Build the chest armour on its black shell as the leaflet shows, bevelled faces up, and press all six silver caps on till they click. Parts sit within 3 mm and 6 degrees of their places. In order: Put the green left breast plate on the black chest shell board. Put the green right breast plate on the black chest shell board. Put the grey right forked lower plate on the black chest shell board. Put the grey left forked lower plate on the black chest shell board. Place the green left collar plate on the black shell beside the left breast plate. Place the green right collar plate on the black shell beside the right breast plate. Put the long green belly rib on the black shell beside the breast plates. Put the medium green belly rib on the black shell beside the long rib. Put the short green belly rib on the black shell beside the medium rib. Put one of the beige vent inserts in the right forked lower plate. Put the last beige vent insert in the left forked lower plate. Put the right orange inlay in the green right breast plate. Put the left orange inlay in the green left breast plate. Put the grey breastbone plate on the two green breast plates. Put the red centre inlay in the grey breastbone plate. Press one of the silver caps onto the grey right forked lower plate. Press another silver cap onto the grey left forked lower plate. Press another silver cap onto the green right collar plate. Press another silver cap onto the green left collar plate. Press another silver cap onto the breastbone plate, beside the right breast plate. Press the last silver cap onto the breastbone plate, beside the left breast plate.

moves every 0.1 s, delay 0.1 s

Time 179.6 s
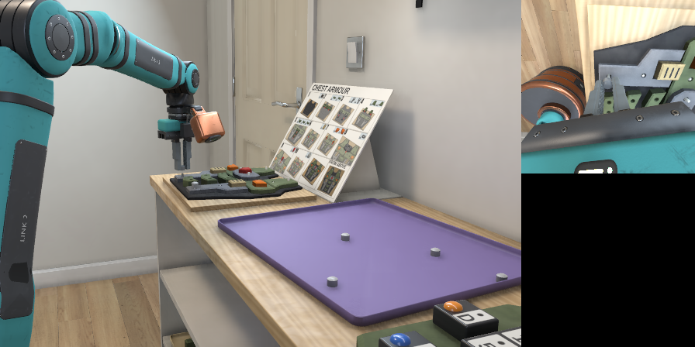C511 R448568601500600500581500559015

R499503501
R499504501
R499504500
R499504499
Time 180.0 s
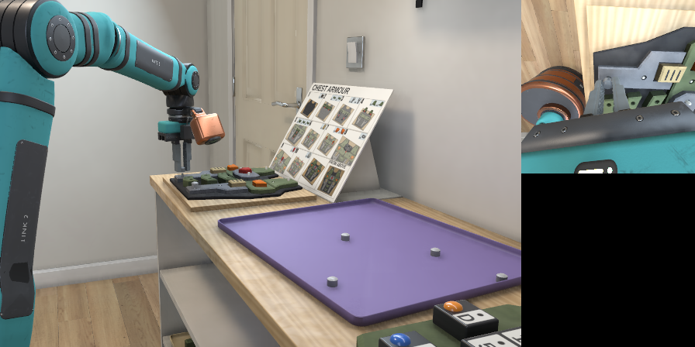C511 R447569602500600500581500559015

R499504499
R499504499
R499504499
R499505499
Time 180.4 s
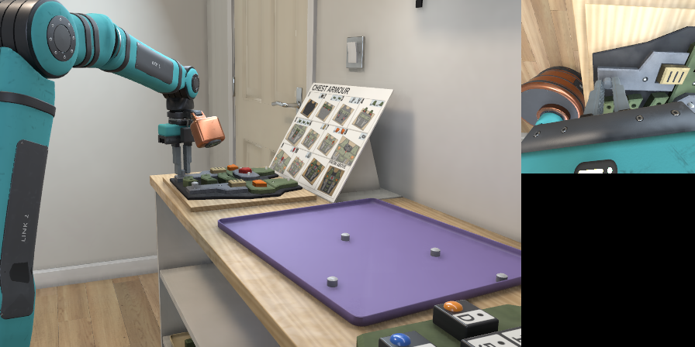C511 R448571602500600500581500559015

R499504499
R499505499
R499507499
hold
